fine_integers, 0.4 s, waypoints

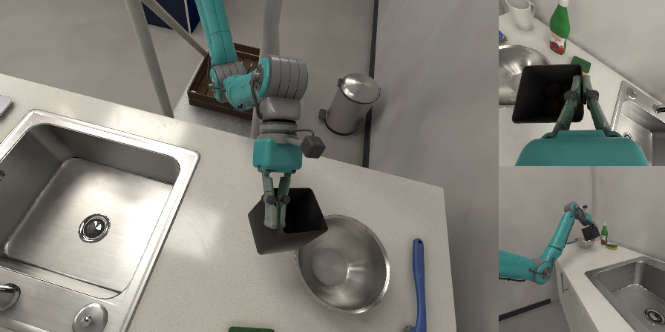R 1020 415 1134, 84 22 -50, 43 -82 37, 2. Camera 1176 385 1575, -48 -8 -87, -26 96 6
101979,41510,113401,24891,8973,15131,197

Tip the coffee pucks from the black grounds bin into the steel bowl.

104614,44163,114005,22443,11127,15096,0
